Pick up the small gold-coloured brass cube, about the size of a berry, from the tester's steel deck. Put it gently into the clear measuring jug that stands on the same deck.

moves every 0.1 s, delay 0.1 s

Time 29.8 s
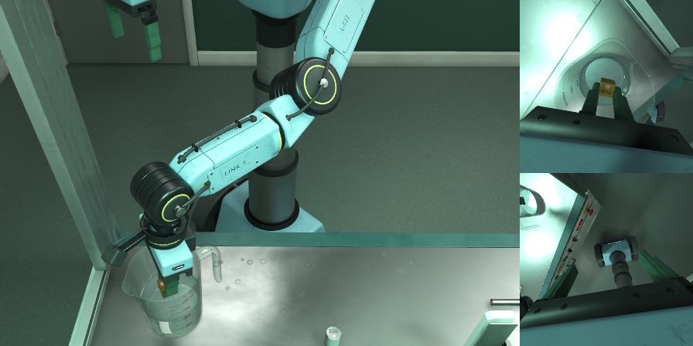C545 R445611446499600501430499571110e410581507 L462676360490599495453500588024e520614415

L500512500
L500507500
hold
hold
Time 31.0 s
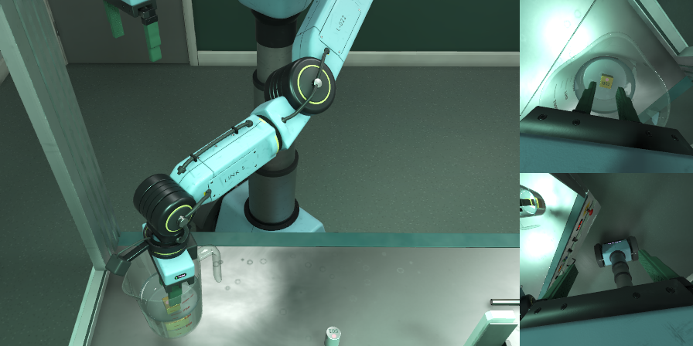C545 R445611446499600501430499571110e410581507 L462680360490599495453500588037e519614416

L500456499
L501448501
L502447504
L507451510501500500540
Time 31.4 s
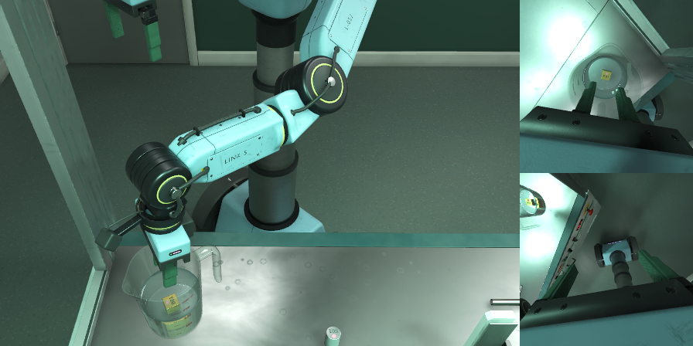C545 R445611446499600501430499571110e410581507 L462663360490599495453500588037e523612413

L514458519501500500540
L518469523500500499540e527505493
L516481521500500499540
L511491515501500499540
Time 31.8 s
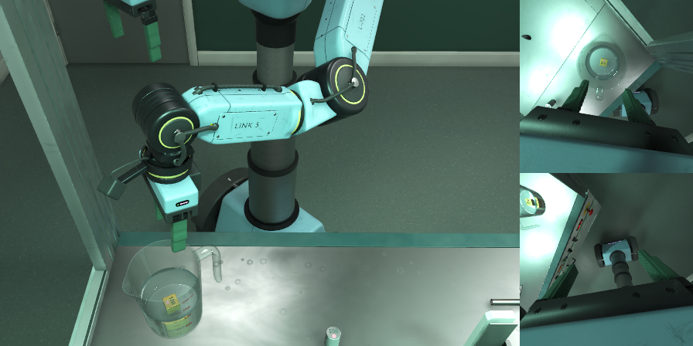C545 R445611446499600501430499571110e410582507 L467645367490599494453500588069e532611410

L504496507501500500526
L501500501
hold
L500501500
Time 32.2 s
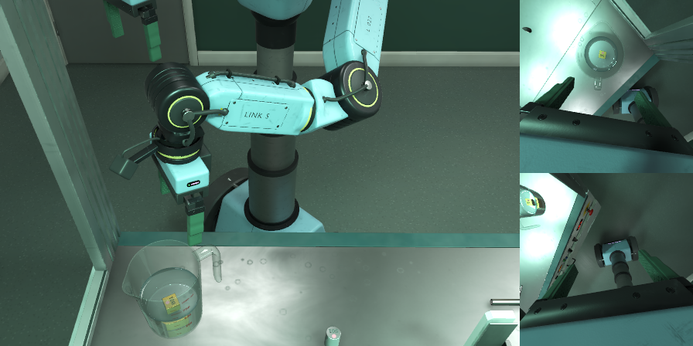C545 R445611446499600501430499571110e410582507 L470642370490599494453500588110e536612409

hold
hold
hold
hold
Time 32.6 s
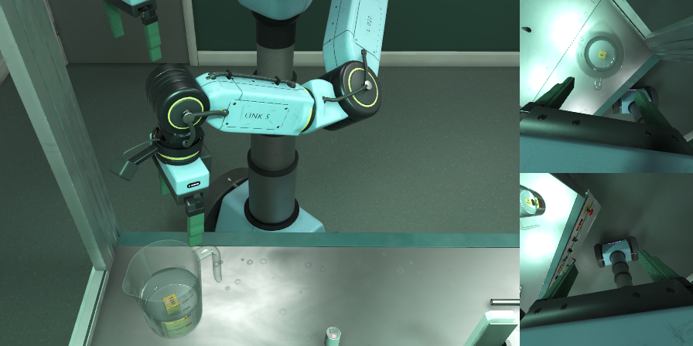C545 R445611446499600501430499571110e410582507 L470642370490599495453500588110e536612409

hold
hold
hold
hold
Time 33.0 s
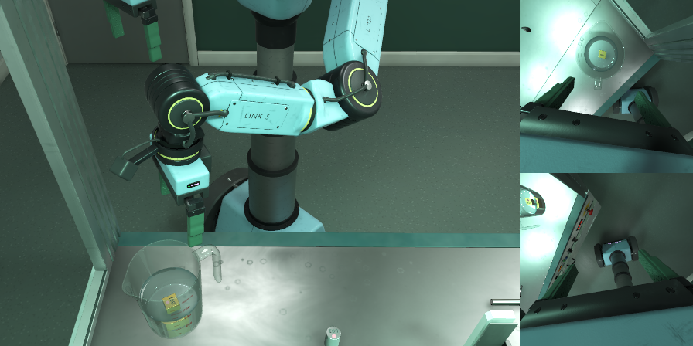C545 R445611446499600501430499571110e410582507 L470642370490599495453500588110e536612409

done
